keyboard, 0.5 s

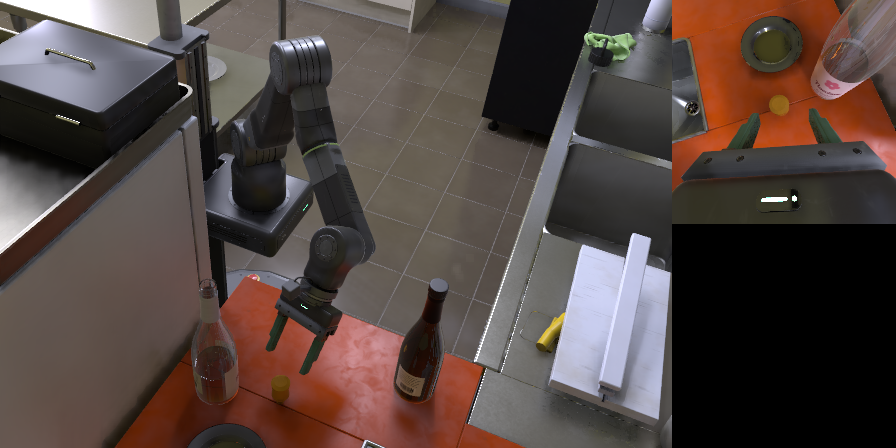R -21 1004 730, -34 82 -45, -80 0 60, 70. Camera 1106, 4 68 74, 100 -7 0

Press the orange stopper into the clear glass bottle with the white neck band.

> d8 f2 s3 i2 l1
